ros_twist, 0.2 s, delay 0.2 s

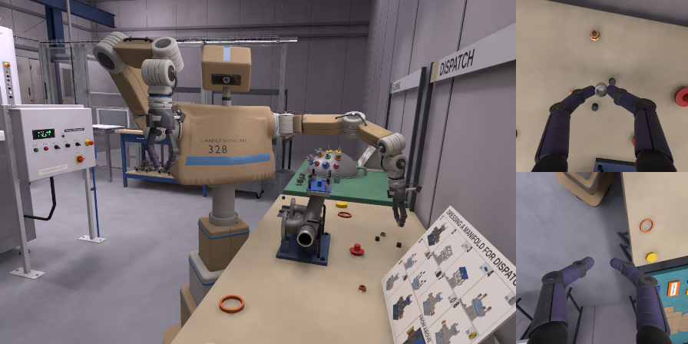R 375 -318 353, 0 0 -100, 86 51 0, 24, tips 0 -20 145, 0 20 146. L 464 555 94, 11 18 -98, 86 -51 1, 14, tips 0 15 146, 0 -16 147. Base. Camera 1221 -461 523, -87 45 -22, 45 89 4

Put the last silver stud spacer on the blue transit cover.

right_twist: {linear: {x: 0.000, y: 0.000, z: 0.000}, angular: {x: 0.00, y: 0.00, z: 0.00}}
right_gripper: {position: 0.024}
right_thumb: {thumb_x: 0.000, thumb_y: 0.000, thumb_z: 0.000}
right_index: {index_x: 0.000, index_y: 0.000, index_z: 0.000}
left_twist: {linear: {x: 0.009, y: -0.176, z: 0.172}, angular: {x: 0.00, y: 0.00, z: -0.07}}
left_gripper: {position: 0.001}
left_thumb: {thumb_x: 0.000, thumb_y: 0.000, thumb_z: 0.000}
left_index: {index_x: 0.000, index_y: 0.000, index_z: 0.000}
cmd_vel: {linear: {x: 0.000, y: 0.000}, angular: {z: 0.00}}
